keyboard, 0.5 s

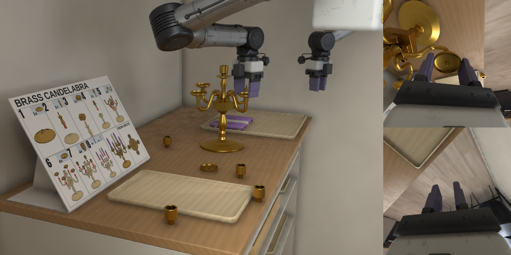R 482 272 1602, 0 100 0, 79 0 61, 28. L 180 248 1361, 0 100 0, 60 0 -80, 53. Base. Camera 1321, 0 26 97, 100 -1 0

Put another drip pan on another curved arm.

L> z10
